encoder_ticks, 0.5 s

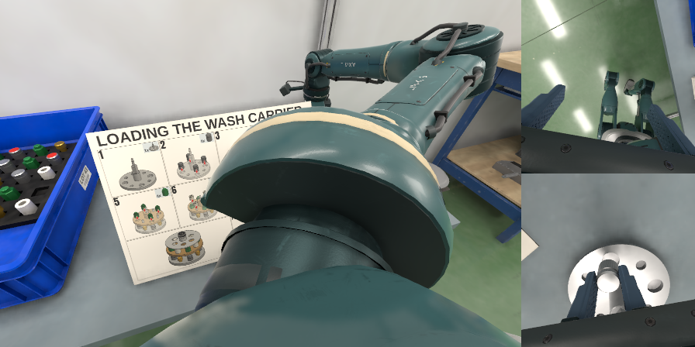R joints 70 125 -90 85 -77 74 -54, 101 -706 87, 0 -1 -100, 22 -98 1, 28. L joints 157 43 -121 99 138 -103 48, 353 221 407, 0 0 -100, 0 -100 0, 110. Torso joints 319. Base. Head -72 42. Camera 55 -79 474, 23 -71 -67, -95 -31 0
2845,3470,1023,3013,1166,2894,1430,28,3840,2535,671,3172,3618,871,2597,110,319,0,0,2048,1229,2526

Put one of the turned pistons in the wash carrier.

2854,3457,974,2997,1169,2852,1419,0,3840,2535,671,3172,3618,871,2597,110,319,0,0,2048,1230,2526
